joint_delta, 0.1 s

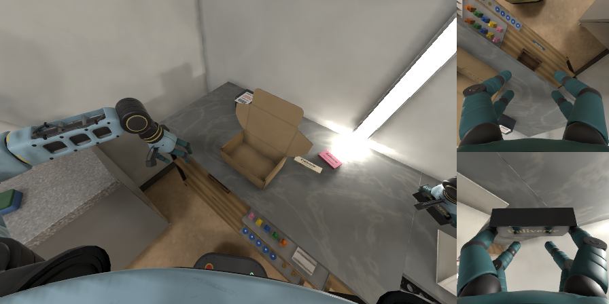R joints 56 94 -83 96 46 -61 6, 388 -664 103, 16 -60 -79, 96 28 -1, 100, tips 18 -58 131, 19 59 131, -19 29 134, -19 -30 135. L joints 72 71 -81 120 82 -71 -42, 441 230 147, 17 -21 -96, 3 98 -20, 64, tips 19 40 131, 19 -41 131, -19 -40 131, -19 40 131. Torso joints 686. Base. Head 7 53. Camera 126 8 618, 60 7 -80, 12 -99 0

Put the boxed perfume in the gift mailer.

R511536511641494436521486t500505501i500490502m500520499r500480499 L504501503502505495500501t500500499i500500500m500500500r500499499 T496 B500500500 E501500
